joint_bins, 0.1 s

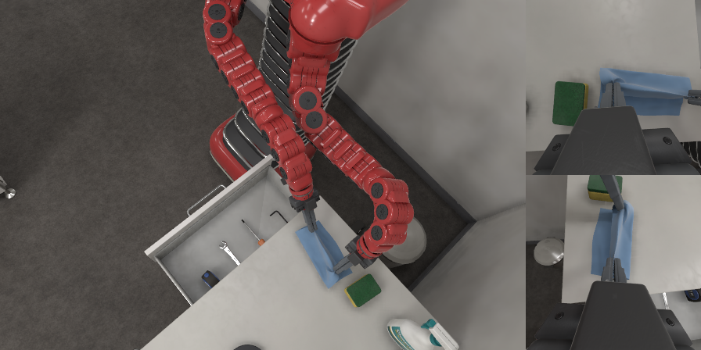R joints -30 27 -25 3 -6 -18 -2, 367 535 231, 11 65 -75, 99 -17 0, 2. L joints 48 19 24 16 57 -39 -57, 393 679 230, 44 0 -90, -1 -100 0, 2. Torso joints 637. Camera 739 561 1395, -29 -21 -93, -75 66 9

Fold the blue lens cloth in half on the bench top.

127 128 127 127 125 129 132 0 130 128 128 127 128 129 124 0 128
